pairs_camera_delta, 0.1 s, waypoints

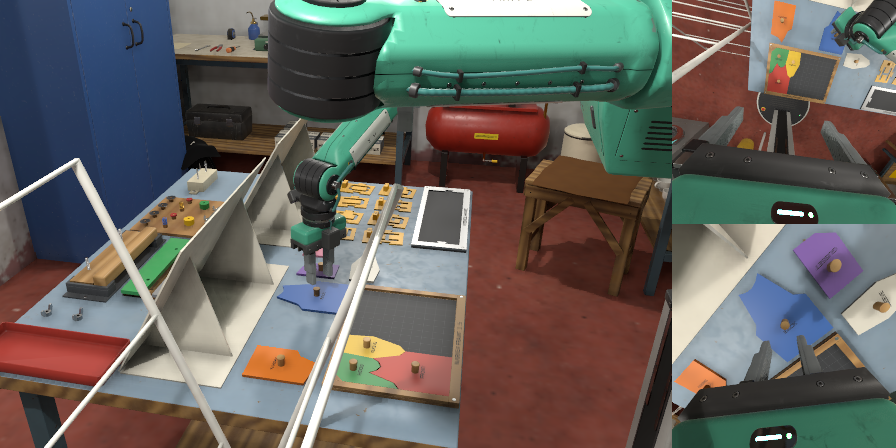R -34 102 1289, 0 90 44, 71 -31 63, 36. L 108 -166 917, 1 89 45, 21 -44 87, 110. Base. Camera 735, 0 -89 -45

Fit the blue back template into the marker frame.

R: position x=-5 y=-4 z=+8 rotation rx=+0.0 ry=-1.3 rz=-0.7 | L: position x=+0 y=+0 z=-1 rotation rx=+0.0 ry=+0.0 rz=+0.1 | base forward=+0 left=+0 turn_left=+0.0
